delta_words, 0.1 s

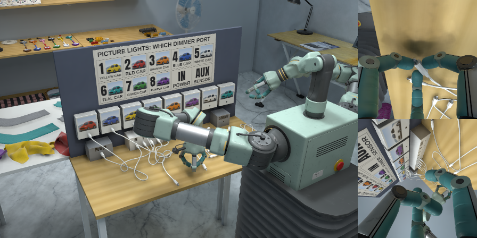R 335 675 1547, -82 56 13, 16 43 -89, 34, tips 0 28 103, 20 12 146, -20 12 146. L 64 899 1250, 0 100 -1, -88 0 48, 15, tips 0 17 132, 12 -7 131, -13 -8 131. Base. Camera 924, 0 47 88, 100 0 0

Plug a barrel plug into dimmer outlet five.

R left 16 down 3 near 9 ccw 2 tipleft 1t500500499i500500500m501501500 L left 25 up 15 away 14 cw 4 close 3t500498499i499501499m501501499 B500500500
